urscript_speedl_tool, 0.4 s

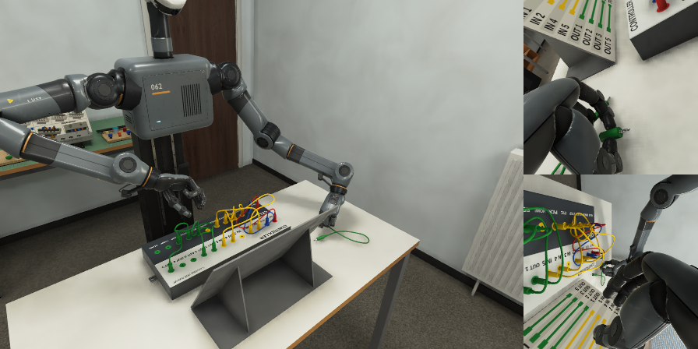R -193 526 778, 64 67 -38, 51 0 86, 35, tips 16 21 124, 26 73 125, 6 73 125, -13 40 66. L 260 740 989, 0 100 0, 48 -1 88, 1, tips 17 -32 107, 25 -56 109, 6 -45 66, -13 -42 58. Base. Camera 763, 1 46 89, 100 -2 0

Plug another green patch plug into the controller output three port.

speedl(in_tool([0.000, 0.000, 0.000, 0.00, 0.00, 0.00]), a=5) # right
rq_move(162) # right
set_thumb([0.000, 0.000, 0.000]) # right
set_index([0.000, 0.000, 0.000]) # right
set_middle([0.000, 0.000, 0.000]) # right
set_ring([0.000, 0.000, 0.000]) # right
speedl(in_tool([0.002, -0.001, -0.017, 0.01, 0.11, -0.04]), a=5) # left
rq_move(255) # left
set_thumb([0.000, 0.000, 0.000]) # left
set_index([0.000, 0.000, 0.000]) # left
set_middle([0.000, 0.000, 0.000]) # left
set_ring([0.000, 0.000, 0.000]) # left
set_base([0.000, 0.000, 0.000])
